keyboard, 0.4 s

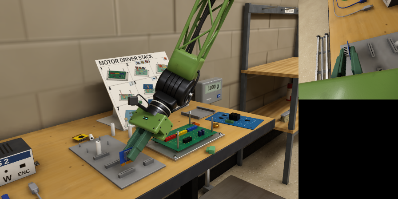R -74 305 563, -58 64 -50, -65 0 76, 14. Base. Camera 1157, -1 26 97, 100 5 0

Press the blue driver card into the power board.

> d51 r19 w61 x14
